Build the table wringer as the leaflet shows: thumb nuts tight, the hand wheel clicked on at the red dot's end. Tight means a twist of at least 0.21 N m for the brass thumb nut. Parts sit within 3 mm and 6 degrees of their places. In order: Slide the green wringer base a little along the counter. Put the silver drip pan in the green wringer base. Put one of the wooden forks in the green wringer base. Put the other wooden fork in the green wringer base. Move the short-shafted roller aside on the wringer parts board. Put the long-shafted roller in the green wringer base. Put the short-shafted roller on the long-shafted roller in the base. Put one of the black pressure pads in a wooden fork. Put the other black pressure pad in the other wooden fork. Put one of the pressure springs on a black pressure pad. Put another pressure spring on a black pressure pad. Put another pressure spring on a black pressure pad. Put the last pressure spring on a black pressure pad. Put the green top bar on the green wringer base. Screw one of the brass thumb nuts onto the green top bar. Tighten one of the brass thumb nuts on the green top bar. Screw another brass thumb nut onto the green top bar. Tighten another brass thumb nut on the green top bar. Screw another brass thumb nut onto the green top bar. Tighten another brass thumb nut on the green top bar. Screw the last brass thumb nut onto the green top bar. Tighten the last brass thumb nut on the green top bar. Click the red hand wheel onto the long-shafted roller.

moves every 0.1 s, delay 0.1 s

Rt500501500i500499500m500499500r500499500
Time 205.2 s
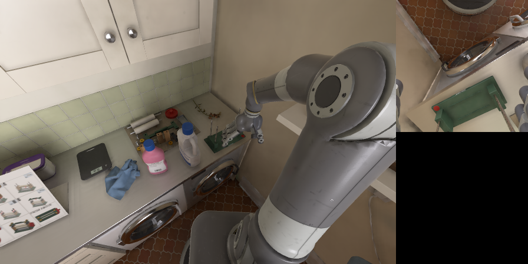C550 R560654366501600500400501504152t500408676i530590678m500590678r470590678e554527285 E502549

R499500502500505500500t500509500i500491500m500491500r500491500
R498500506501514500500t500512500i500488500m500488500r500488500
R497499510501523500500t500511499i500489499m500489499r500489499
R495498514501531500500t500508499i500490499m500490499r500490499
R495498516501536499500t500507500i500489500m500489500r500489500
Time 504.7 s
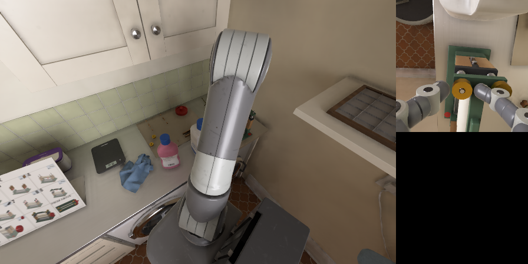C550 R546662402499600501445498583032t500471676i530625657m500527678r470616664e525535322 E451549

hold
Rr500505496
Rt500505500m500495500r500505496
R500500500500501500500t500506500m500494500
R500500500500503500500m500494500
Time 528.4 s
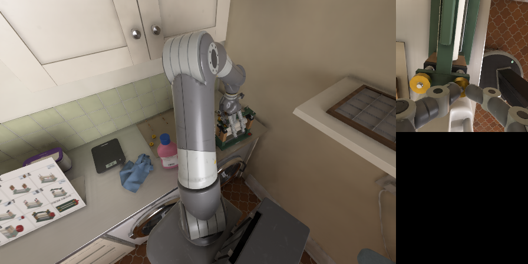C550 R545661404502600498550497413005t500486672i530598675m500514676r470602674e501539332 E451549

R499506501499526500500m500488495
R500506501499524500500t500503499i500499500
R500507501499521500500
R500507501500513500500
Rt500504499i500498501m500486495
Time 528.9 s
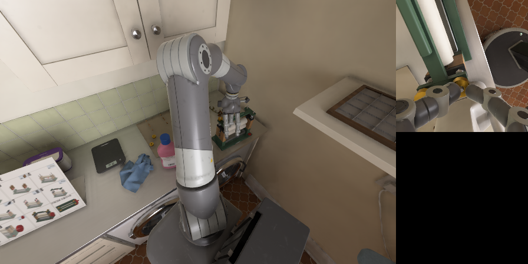C550 R545661404500600497514497401006t500486672i530596676m500515676r470602674e498541334 E451549

Rt500506498m500483493
Rt500507497m500482492
Rr500506497
R500505501500499500500t500502499i500508496m500489495
R500504501501496500500t500492502i500520488m500502500r500511492
R500502501501488500500t500486503i500520488m500511502r500515489
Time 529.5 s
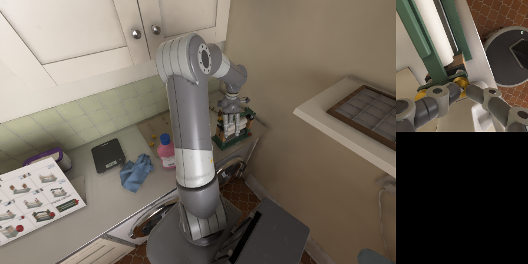C550 R545660404500600498516498401006t500486672i530599675m500515675r470606672e498540334 E451549

R499501501500479500500t500484504i500516489m500513503
R499500501500473500500t500483504i500514490m500514503r500512490
R501499500500471500500i500510492m500506501
R500499499500470500500t500497501m500501500
R500500499500470500500t500501500
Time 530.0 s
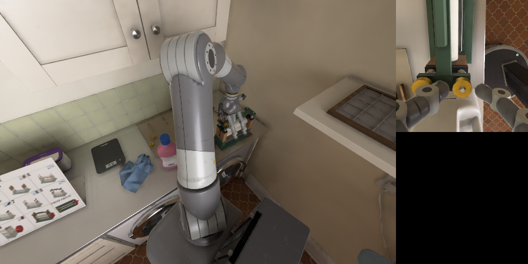C550 R545660403501600499558498418037t500468676i530624658m500529678r470623658e502538331 E451549

R500501500500469500500e512496495
R500503500500470500500t500502500m500499500
R500503500500478500500
R499503500500487500500
R499502500499493499500
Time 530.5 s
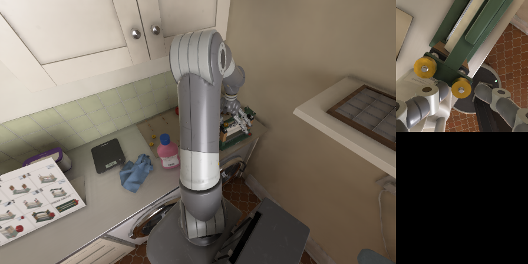C550 R544662403502600499590498457034t500470676i530625657m500527678r470624657e506537329 E451549

R500501500499497499500
R500501500500499499500
hold
hold
hold
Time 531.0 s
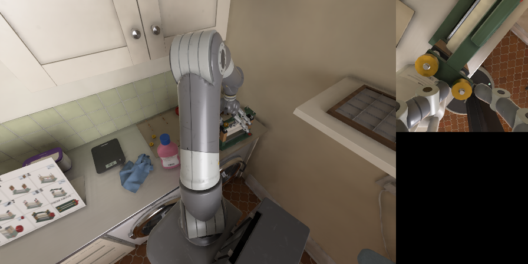C550 R544662403503600499592496462034t500471676i530625657m500527678r470624657e505537330 E451549

Rt500505500m500495500
hold
Rt500506500m500495500
Rt500506500m500495500
Rt500501500m500498500
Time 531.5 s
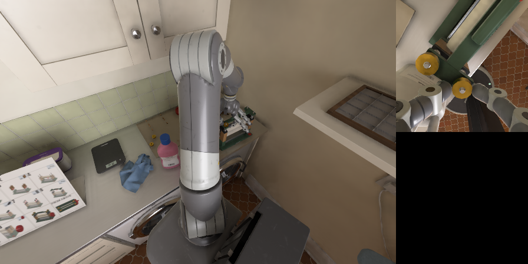C550 R544662403503600499592497462024t500475677i530625657m500522678r470624657e505537330 E451549

Rt500512496i500497503m500483494r500497503
Rt500523490i500493506m500467484r500493506
Rt500532485i500493506m500456475r500493506
Rt500531485i500492506m500457476r500492506
Ri500492506r500492506
R502499503500504499500i500492506r500492506
